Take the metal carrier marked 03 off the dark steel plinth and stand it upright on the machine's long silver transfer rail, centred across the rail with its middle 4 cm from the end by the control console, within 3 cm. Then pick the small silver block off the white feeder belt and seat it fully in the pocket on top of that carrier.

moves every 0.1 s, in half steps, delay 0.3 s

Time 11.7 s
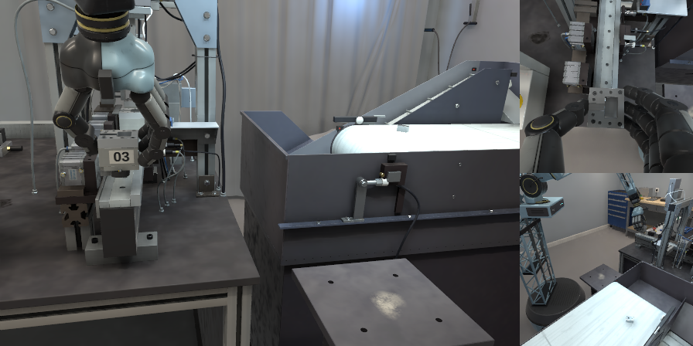C518 R446542402492590543598500520050t500462676i530535678m500535678r470535678e538404381

hold
R506506501500502500500
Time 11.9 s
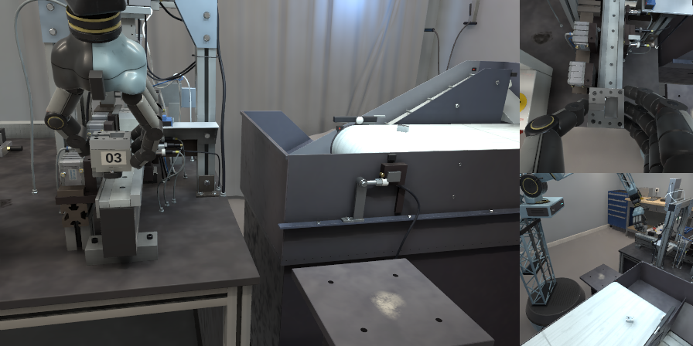C518 R445542402491590543598500520050t500462676i530535678m500535678r470535678e538403381

R512516504
R514526503500502500500
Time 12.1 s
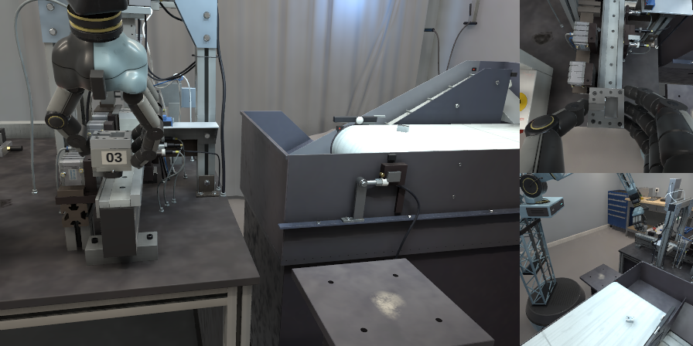C518 R445542402491590543598500521050t500462676i530535678m500535678r470535678e538403381

R508528502500502500500
R504524499
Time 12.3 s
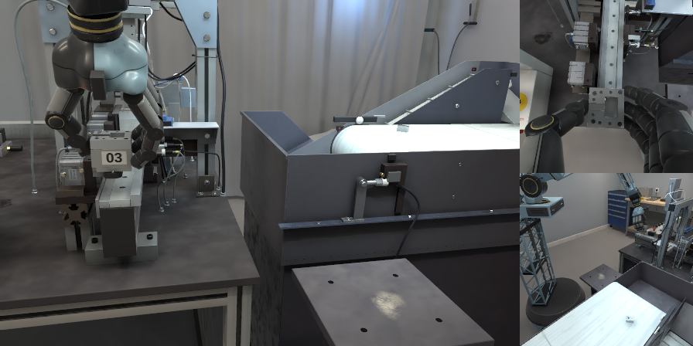C518 R446543402491590543598500520050t500462676i530535678m500535678r470535678e538404381

R503516501
R503506501
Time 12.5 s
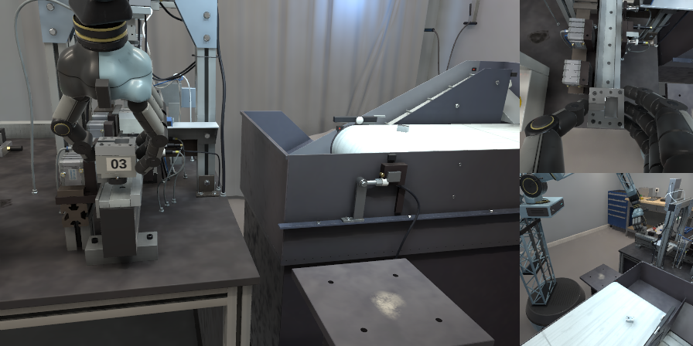C518 R447547402492590543598500519050t500462676i530535678m500535678r470535678e537405381

hold
hold
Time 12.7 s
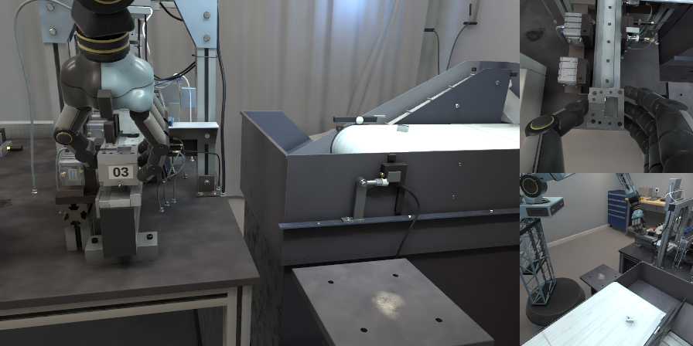C518 R447549402492590543598500519050t500462676i530535678m500535678r470535678e537407381

hold
R500502500t500510499i500498500m500495499r500497500
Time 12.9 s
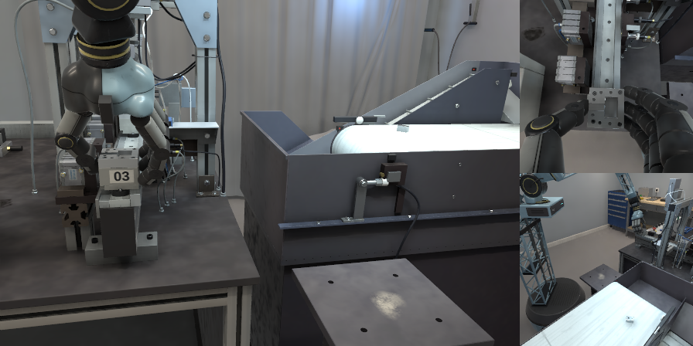C518 R448549403492590543598500519050t500462676i530535678m500535678r470535678e537407381

Rt500498504i500520504m500509503r500516503
Rt500470507i500553500m500532505r500555498
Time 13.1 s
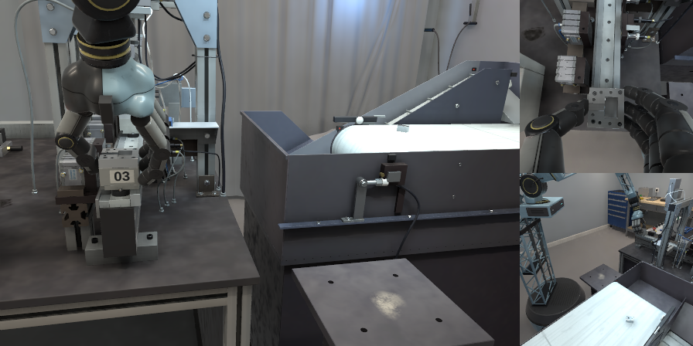C518 R448549403492590543598500519050t500462676i530535678m500535678r470536678e537407381

Rt500452502i500570489m500543502r500574486
Rt500453496i500559480m500541496r500560481
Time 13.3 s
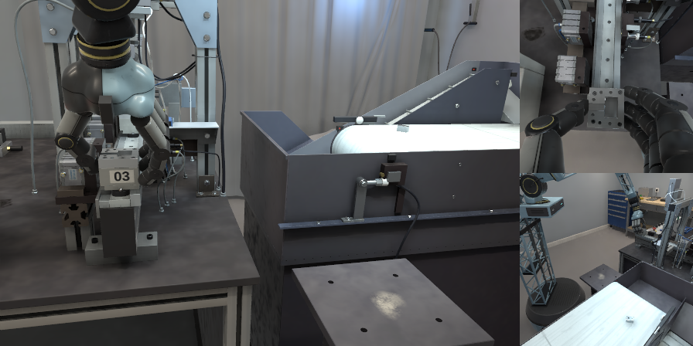C518 R447549402492590543598500519057t500460678i530547682m500541680r470545681e537407381

Rt500470493i500537479m500526494r500532484
Rt500486495i500519486m500513496r500518488
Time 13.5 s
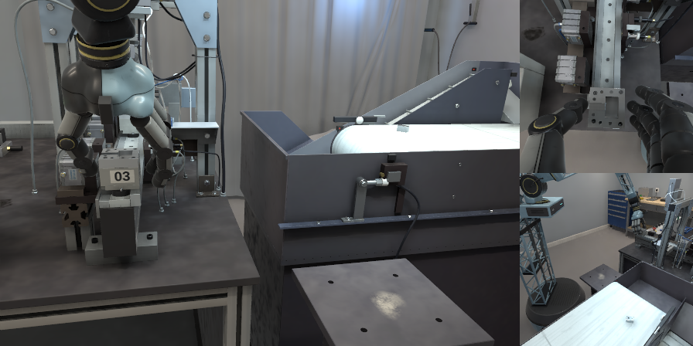C518 R448550403492590543598500519119t500429682i530596676m500572683r470598674e537407381

Rt500493498i500510492
Rt500496499i500505496r500506495
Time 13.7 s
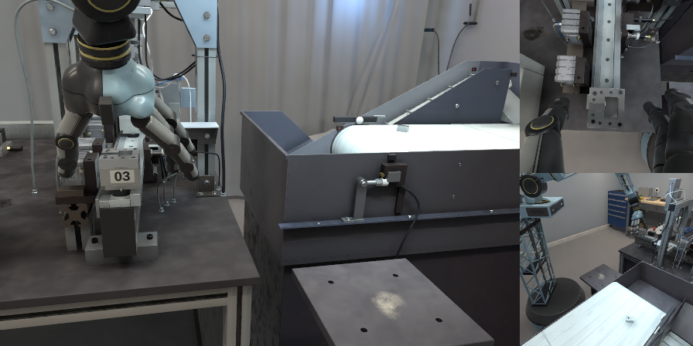C518 R448550403492590543598500519148t500414678i530614665m500585679r470614665e537407381

R500488500t500502499m500496500
R500470500t500507499m500492500
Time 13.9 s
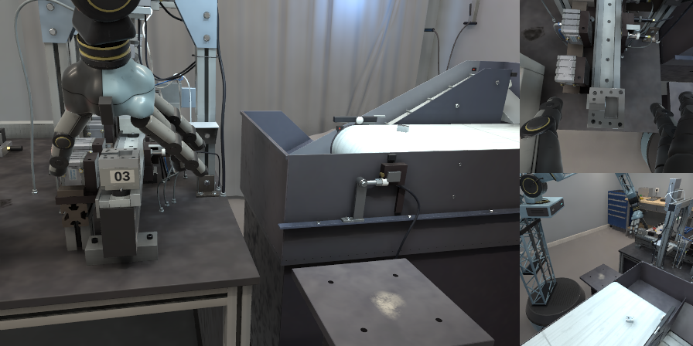C518 R448550403492590543598500519152t500409677i530622659m500590678r470622659e537407381

R504446502t500509499m500490500e520466506
R508426504t500510499m500490500e529454507
